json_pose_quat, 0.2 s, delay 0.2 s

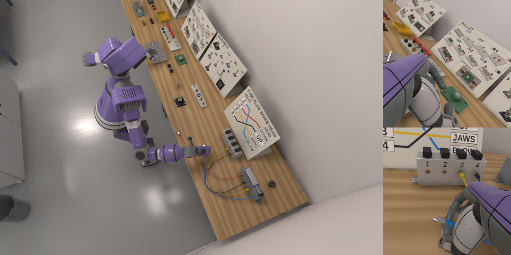R 411 -463 36, 18 40 -90, 91 -42 0, 0, tips 18 34 106, 20 56 107, 6 43 66, -10 41 58. L 346 355 146, 80 -41 -44, -46 -89 -2, 16, tips 17 -25 106, 17 -69 108, 6 -43 74, -10 -40 66. Base. Camera 85 -970 1514, 18 41 -89, 93 -37 2
{"right": {"position": [0.411, -0.463, 0.036], "rotation": [0.122, -0.822, -0.524, -0.189], "gripper": 0.000, "thumb": [0.018, 0.034, 0.106], "index": [0.020, 0.056, 0.107], "middle": [0.006, 0.043, 0.066], "ring": [-0.010, 0.041, 0.058]}, "left": {"position": [0.346, 0.355, 0.146], "rotation": [0.119, 0.822, -0.205, 0.518], "gripper": 0.016, "thumb": [0.017, -0.025, 0.106], "index": [0.017, -0.069, 0.108], "middle": [0.006, -0.043, 0.074], "ring": [-0.010, -0.040, 0.066]}, "base": [0.000, 0.000, 0.000]}

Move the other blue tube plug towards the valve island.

{"right": {"position": [0.432, -0.433, 0.084], "rotation": [0.110, -0.852, -0.476, -0.186], "thumb": [0.019, 0.044, 0.101], "index": [0.021, 0.046, 0.103], "middle": [0.006, 0.044, 0.064], "ring": [-0.010, 0.042, 0.056]}, "left": {"position": [0.347, 0.355, 0.146], "index": [0.018, -0.069, 0.108], "middle": [0.006, -0.044, 0.074]}}
